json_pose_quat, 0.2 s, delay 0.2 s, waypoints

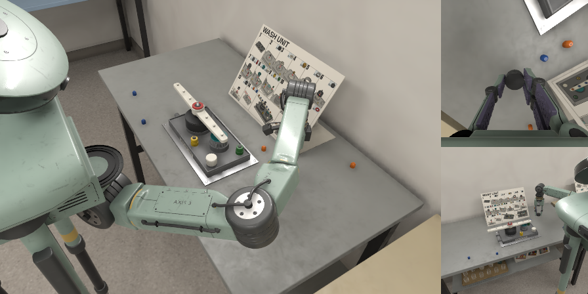R 748 -47 71, 0 0 -100, 56 83 0, 34. Base. Camera 214 -572 824, 36 63 -69, 87 -50 0
{"arm": {"position": [0.748, -0.047, 0.071], "rotation": [0.002, 0.292, 0.956, 0.001], "gripper": 0.034}, "base": [0.000, 0.000, 0.000]}

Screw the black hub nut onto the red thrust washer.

{"arm": {"position": [0.721, 0.016, 0.100], "rotation": [0.003, 0.150, 0.989, 0.001], "gripper": 0.030}}
